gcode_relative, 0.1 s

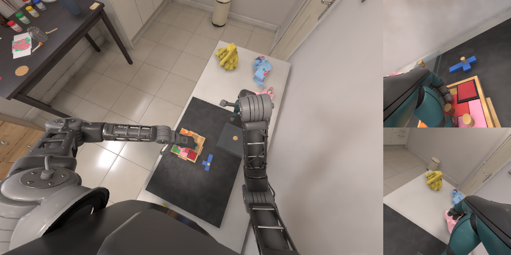R 527 -55 310, 0 0 -100, 100 0 0, 96, tips 15 -12 123, 21 106 124, 4 106 125, -13 107 122. L 315 92 52, 1 -5 -100, -34 94 -6, 27, tips 15 -26 125, 24 -68 125, 6 -68 125, -10 -40 66. Camera 207 21 824, 28 13 -95, 41 -91 0

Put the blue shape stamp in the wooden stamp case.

T2 G91 G1 X-0.5 Y-0.4 Z8.6 A0.0 B0.0 C0.0 S30.3
